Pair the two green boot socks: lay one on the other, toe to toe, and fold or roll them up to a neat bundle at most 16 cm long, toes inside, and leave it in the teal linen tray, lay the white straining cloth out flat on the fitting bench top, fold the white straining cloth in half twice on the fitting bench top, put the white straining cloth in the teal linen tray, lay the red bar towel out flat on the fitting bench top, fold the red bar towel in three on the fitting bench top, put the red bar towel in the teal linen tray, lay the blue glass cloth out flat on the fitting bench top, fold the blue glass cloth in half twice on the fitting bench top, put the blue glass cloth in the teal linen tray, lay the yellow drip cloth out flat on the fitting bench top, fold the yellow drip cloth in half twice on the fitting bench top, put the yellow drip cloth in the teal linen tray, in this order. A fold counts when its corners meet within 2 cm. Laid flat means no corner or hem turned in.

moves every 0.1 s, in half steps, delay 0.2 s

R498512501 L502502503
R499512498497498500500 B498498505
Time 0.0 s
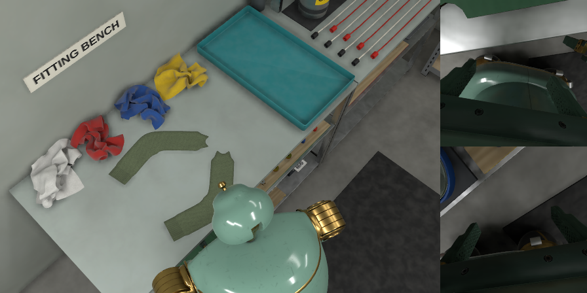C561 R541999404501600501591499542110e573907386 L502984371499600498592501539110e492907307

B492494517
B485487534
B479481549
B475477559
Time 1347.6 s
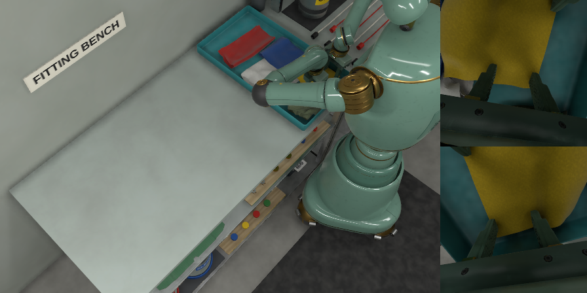C561 R624891555495600497437499577052e672811609 L604891540512598512561503421052e551824477

R506508495 L503506498
R504508495 L505506496
R502508496 L505508496
hold
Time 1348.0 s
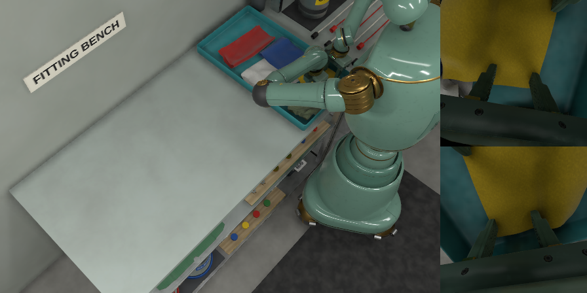C561 R624892555495600497437499577052e672812609 L604892540512598513561503421052e551824477

L505506496
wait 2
R503508498502500499497
R502506499
R502506499503500500497 L503506498
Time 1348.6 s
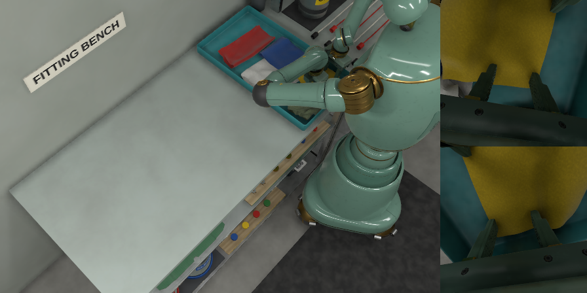C561 R624892555495600496436500577051e672812609 L604892540512599513561503421052e551825477

R500506500
R500506500502498499497
R498506501
R498506501501500502497 L503504498498500501497
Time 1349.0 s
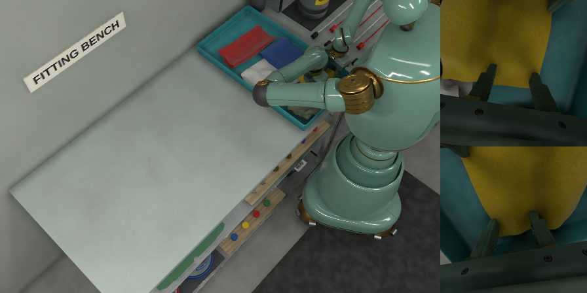C561 R624892555495600497436500577044e671812609 L604892540512598512561503421052e551824477

R501506502 L502506499
R501506502503500500497 L500506500500500500500
R500506500502500499500 L500506500
R498506501502500499497 L500506500
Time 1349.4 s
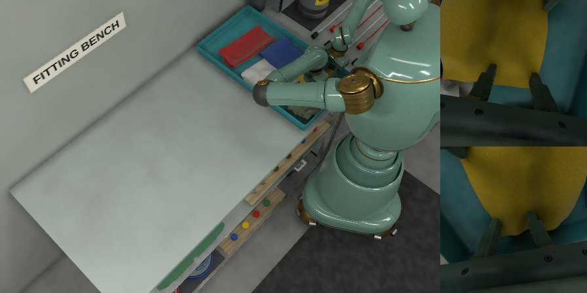C561 R623892556495600497436499577038e672812609 L604892540512599512561502421052e551824477

R500506503 L500506500
R500504503503500500497 L500506500498500501497
L498506501
R500506500500500500497 L500506500498500501497
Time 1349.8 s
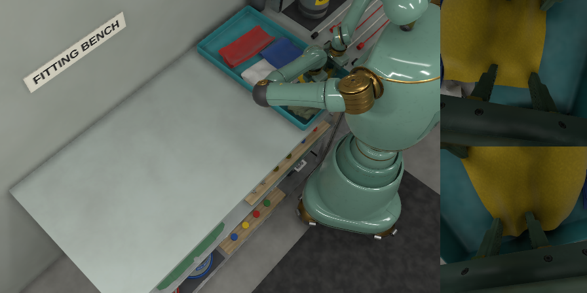C561 R622892557496600497436500577033e672812609 L603892541512598513561502421046e551824477

hold
R503506498503500500497 L503506498498500501497
R503506498
R503506498502500499497 L502506496500500500497
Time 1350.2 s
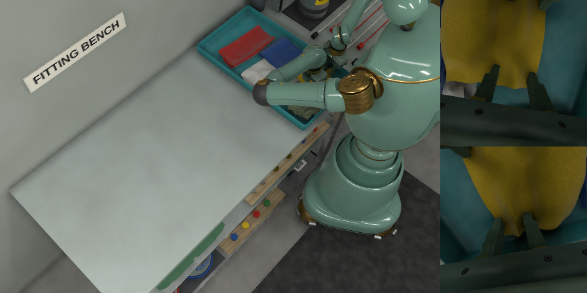C561 R622892557495600496437500577027e672812609 L603892541512599512562502421040e551824477

hold
R503506498502498499497 L504506495498500501497
hold
R503506498503500500500
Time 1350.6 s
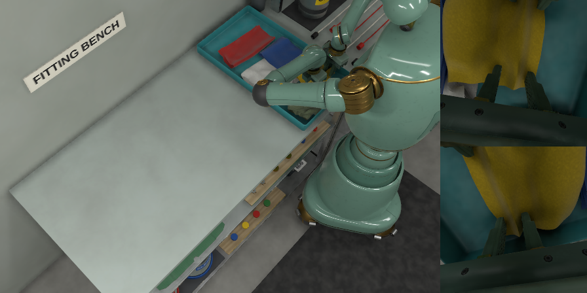C561 R622892557496600497436500577022e672811609 L603892542512598513562502421035e551824477

hold
hold
L503506498500502500497
R503506498502500499505 L502506499
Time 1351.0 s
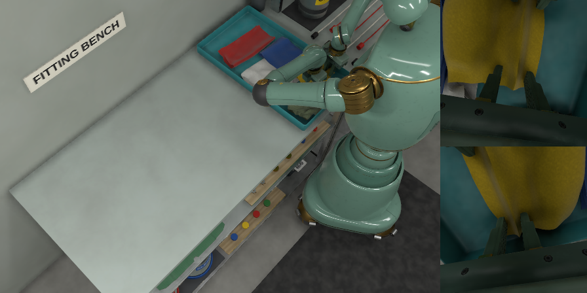C561 R622892557495600497436499577022e672811609 L603892541512599512562502421034e551824477

L500506500498500501497
L500506500
R503506498500500500497 L500504500498500501497
L500506500
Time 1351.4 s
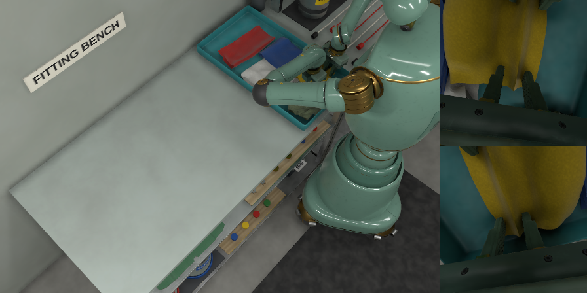C561 R622892557495600497436499577027e672811609 L602892542512599512561502421029e551824478

L500506500500500500497
L498504501
L498506501498500501497
hold
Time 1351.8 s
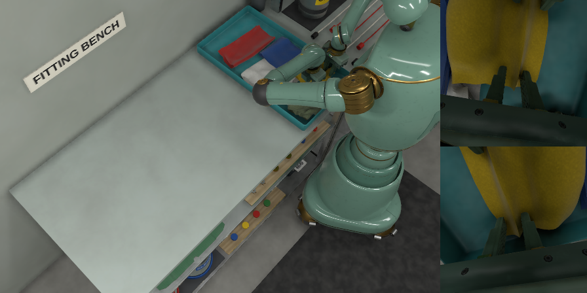C561 R622892557495600496436500577024e672812609 L602892543512598512561502421023e551824478

R503504498 L500504500501500502497
L500504503
R503506498 L500506503498500501497
L498506501498500501500
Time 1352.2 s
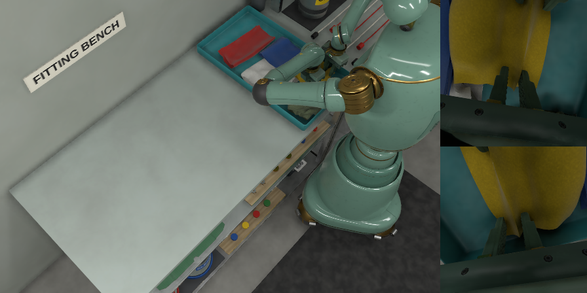C561 R622892557495600496436500577024e672811609 L601892543512598513561502421017e551824478

L500504500500500500497
L498504501
L500506500498500501497
hold
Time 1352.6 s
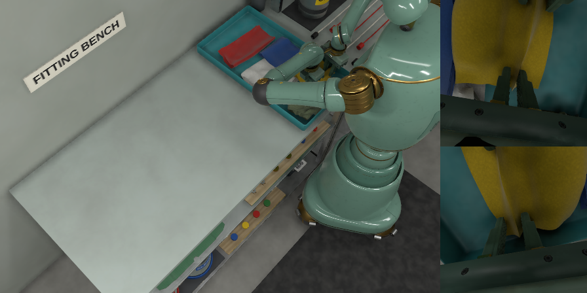C561 R622892557495600496436500577024e672812609 L600892544513598512561502421012e551824478

L502504499501500502497
hold
hold
L503506498498500501500
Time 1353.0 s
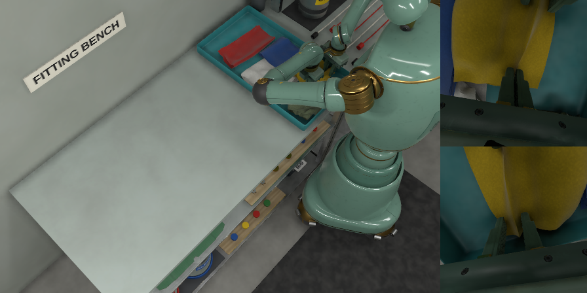C561 R622892557495600496436500577024e672812609 L600892545512598513562502421002e551823478

L503506498498500501497
hold
L503504498
L503504498500500500507
hold
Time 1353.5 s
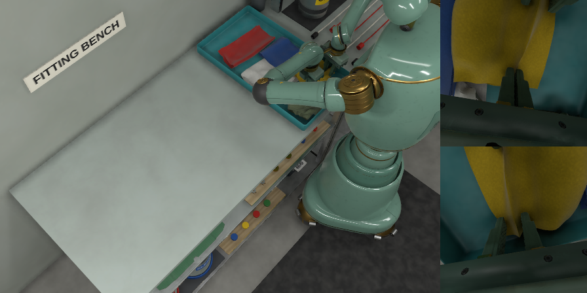C561 R622892557495600496436500577024e672811609 L600892545512599512562502421002e551823478

hold
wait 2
R503506498502500499497
R502506499
R500506500503500500497
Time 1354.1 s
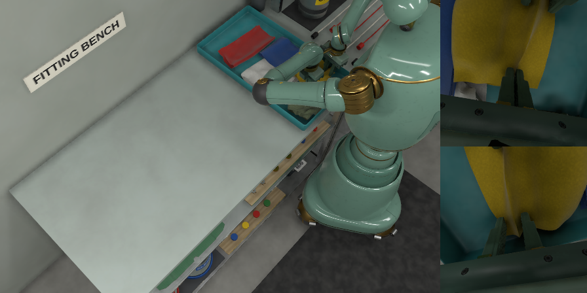C561 R622892557495600496436500577024e672811609 L600892545513598512562502421002e551824478

R500506500
R501506502502498499497
R500504503
R498506501500500500497
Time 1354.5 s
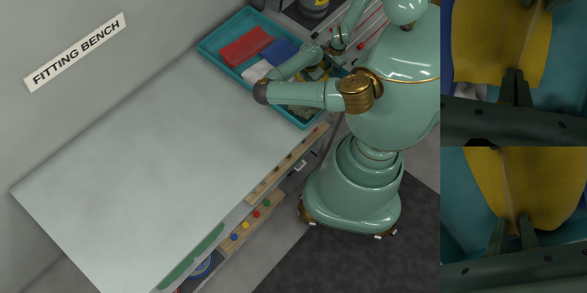C561 R621892558495600497436499577016e672811609 L600892545512598512562502421002e551824478

R500506500
R501504502502500499497
R501504502
R502506499502500499497
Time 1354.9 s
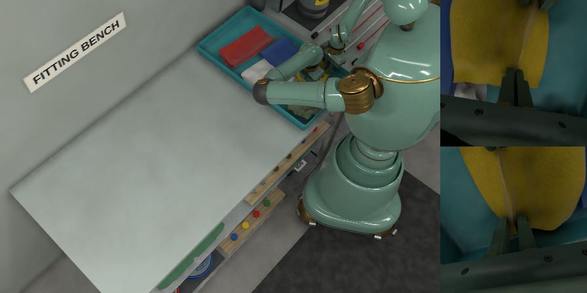C561 R621892559495600496436500577011e672811609 L600892545512598513562502421002e551824478

hold
R503504498503500500497
hold
R505506496500500500500
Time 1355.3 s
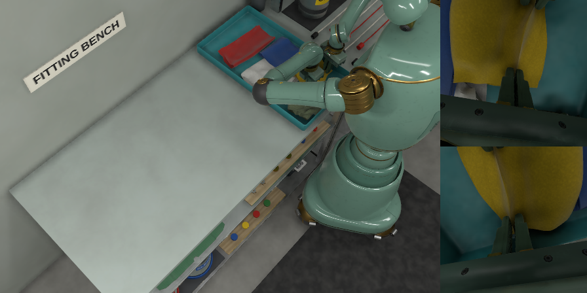C561 R620892559495600497436499577003e672811609 L600892545512598513562502421002e551824478

hold
hold
R503504498502500499507
hold
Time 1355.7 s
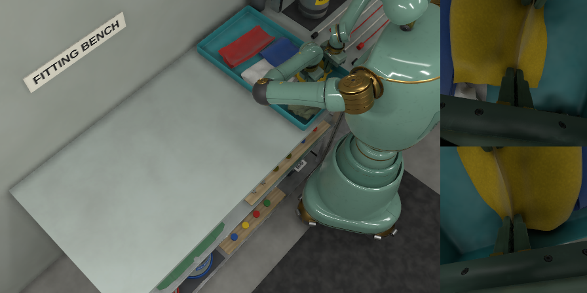C561 R620892559495600497436499577003e673811609 L600892545513598513562502421002e551824478

R505506496
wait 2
R505502494 L505502494498502501500
R508498491 L510500493
R510492487 L513494490
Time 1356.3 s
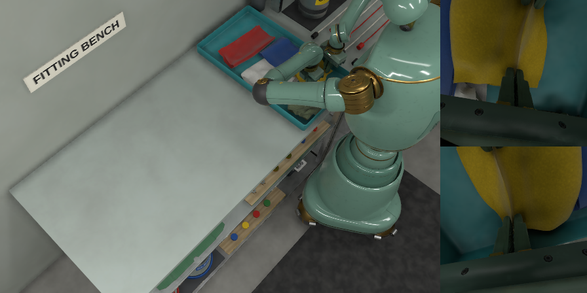C561 R620892559495600497437499577004e672811609 L600892545513598512562502421002e551824478

R512486486 L513486488
R510482487499498498500 L510482487498500501500
R510480490 L510482487
R508476491499498498500 L509480488496498501500
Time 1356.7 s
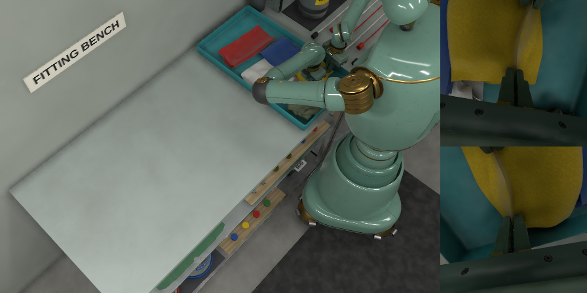C561 R622889558495600497436499577004e672810610 L602889543512598512561502421002e551823478

R509476488498496497500 L509478488494498499500
R508478487 L510476490494498499500
R506478488499498498500 L510474490
R506478491496498498500 L508476491497498500500
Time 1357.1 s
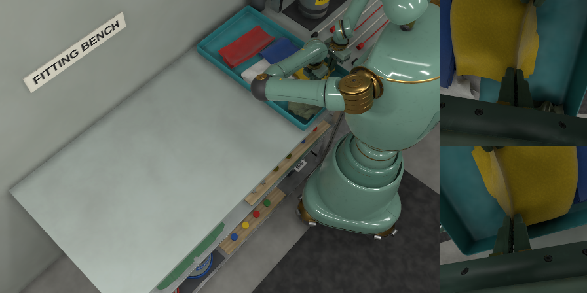C561 R623884556496600494435502576004e672806610 L603885541513599510562500422002e550819479

R505478494 L505480494496498498500
R506484495499498498500 L505484496
R504490495 L502488496
R502496496 L502494496498500501500
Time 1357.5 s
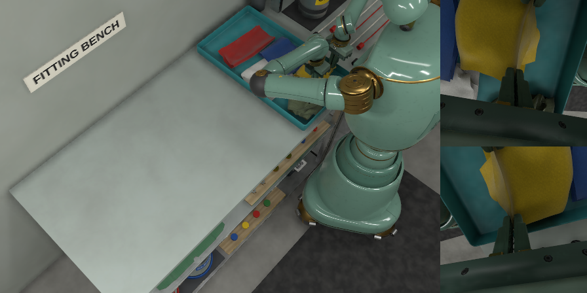C561 R623879555497600492434504575004e673803611 L604879540514599508563497423002e549815480

hold
R504502495
hold
hold
hold
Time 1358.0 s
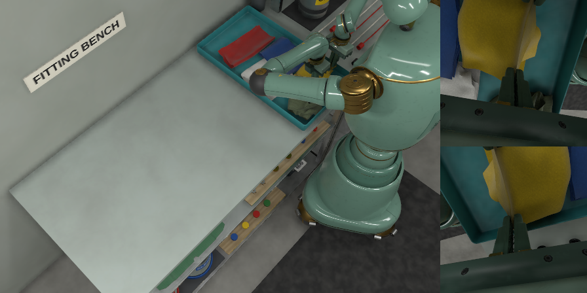C561 R623877556497600492434504575004e673801612 L603878540514599507563497423002e548814481

hold
R502496496499498498500 L503494498498498501500
R500486497 L503484498
R498476497497498500500 L503474498497498500500
R496468495497498500500 L502466496497498500500
R494460495496498498500 L500460497496498498500
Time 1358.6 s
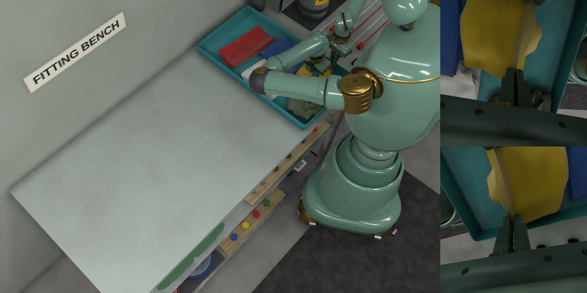C561 R623875556498599490433506574004e673800612 L603875540514599507564496423002e548812481

R492456493496498498500 L499454498494496499500
R491456494496498498500 L499454498494496499500
R490454497496496498500 L500454497496498498500
R493454500496496498500 L500454497496498498500
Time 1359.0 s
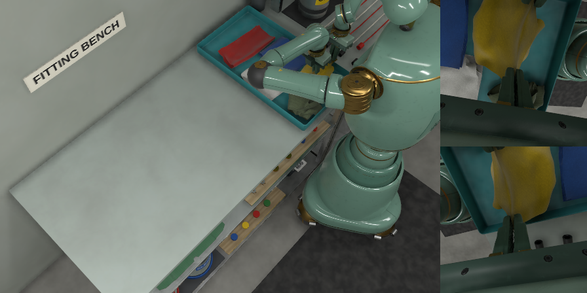C561 R621866556498599487432509573004e674794612 L602866540515599504566493425002e547805482

R494454499496496498500 L499454498496496498500
R493454500496498498500 L498454501496496498500
R488454501496498498500 L497454502496498498500
R488454501 L496456501496498498500
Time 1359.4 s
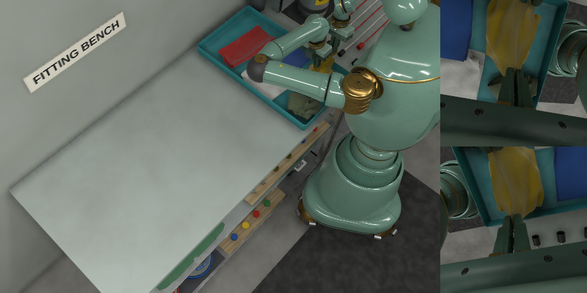C561 R619856556500599483430512571004e675788613 L601856540517599502568490427002e546797482

R492452499499496498500 L494458499497496500500
R492452499498496497500 L496456501497496500500
R490452497496498498500 L497452502496498498500
R492452496496498498500 L497452500496498498500
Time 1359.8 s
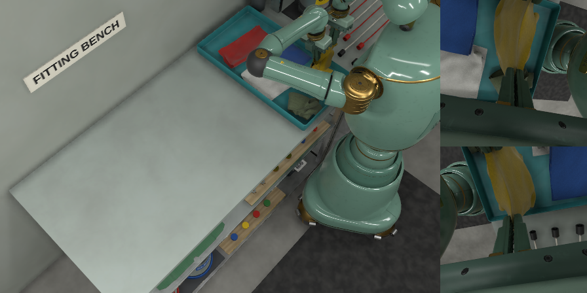C561 R617845558502598481429515569004e675781612 L599847540518598500569487429002e545789481

R494452495498498497500 L498452497496498498500
R494452492498498497500 L499452496
R493452490498500497500 L499450496496500498500
R494454492 L500452497498500497500
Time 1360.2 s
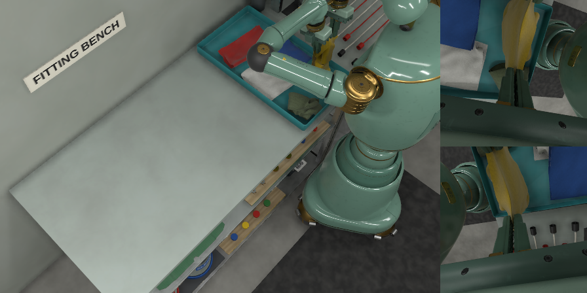C561 R615835558504598478428518567004e675775611 L598836540520598497570484430002e545782480

R495452494496500498500 L499452498498500497500
R495452494496500498500 L499454498498500497500
R495452494498500497500 L503456500498500497500
R498454494498500497500 L504460499496500498500
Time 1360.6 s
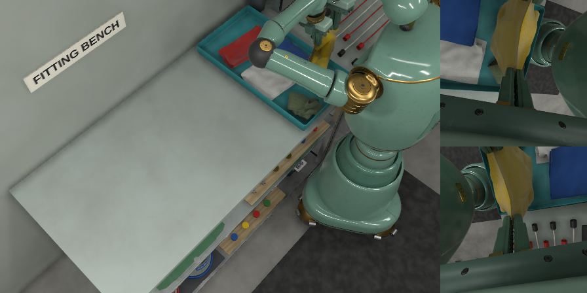C561 R614825557506597476429521567004e675769609 L596826539522597495569481431002e546775478

R500460493 L503462498
R500468493499500498500 L502468499499500498500
R498478491 L504476499
R500488493
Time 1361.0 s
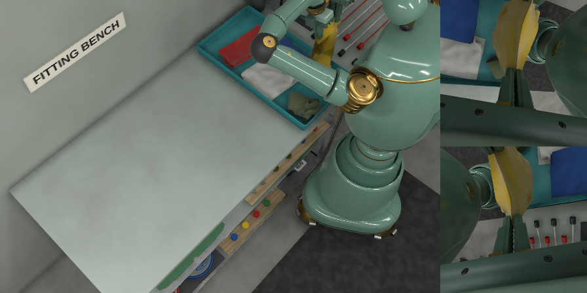C561 R613816557508596475429523567004e675763607 L596817540523597493569478431002e547769477

L504496499
hold
hold
hold
